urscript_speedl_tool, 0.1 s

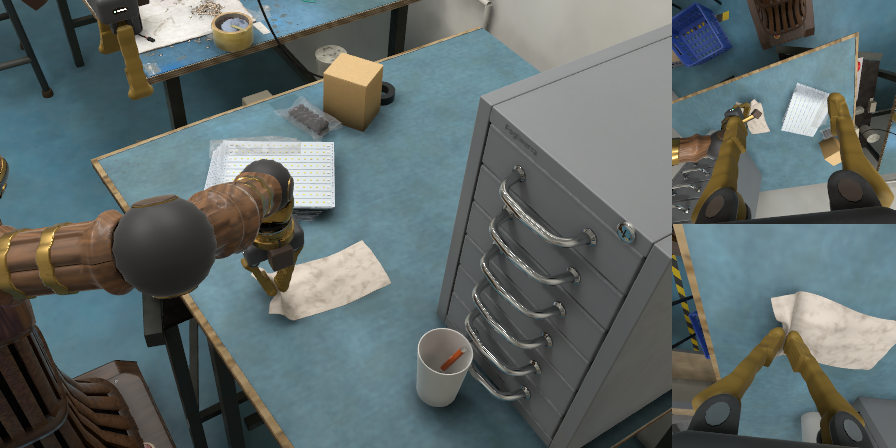R -77 874 686, 2 100 1, 89 -2 45, 2. L -267 558 797, 0 100 0, -51 0 86, 100. Camera 918, 1 73 68, 100 -2 0

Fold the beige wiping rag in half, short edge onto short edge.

speedl(in_tool([-0.001, 0.169, -0.082, -0.21, 0.00, -0.01]), a=5) # right
rq_move(255) # right
speedl(in_tool([0.000, 0.000, 0.000, 0.00, 0.00, 0.00]), a=5) # left
rq_move(0) # left
